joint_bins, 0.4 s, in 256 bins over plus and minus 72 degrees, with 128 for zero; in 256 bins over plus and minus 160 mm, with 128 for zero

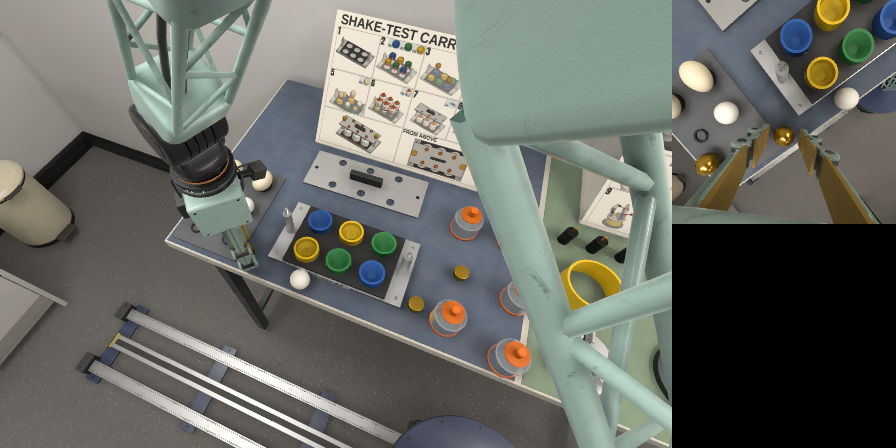R joints 21 36 108 0 35 114, 709 -265 32, 0 0 -100, -71 70 0, 58. Torso joints 59. Base. Camera 404 -31 680, 20 -47 -86, -92 -39 0

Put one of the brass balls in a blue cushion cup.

128 128 128 129 127 127 47 128 128 128 128
